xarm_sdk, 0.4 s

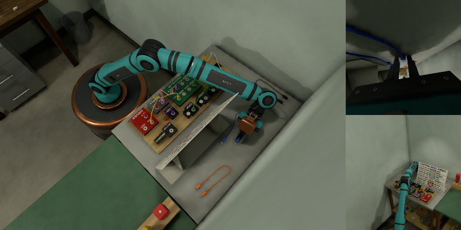R 906 423 5, 26 -72 -64, 94 34 0, 21. Camera 1059 23 1019, -39 18 -90, 55 84 -7
arm.set_servo_cartesian([906.1, 423.3, 4.8, 179.6, 49.9, 109.3])
arm.set_gripper_position(164)

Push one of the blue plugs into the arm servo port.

arm.set_servo_cartesian([905.8, 424.4, 7.4, 179.6, 49.9, 109.3])
arm.set_gripper_position(2)
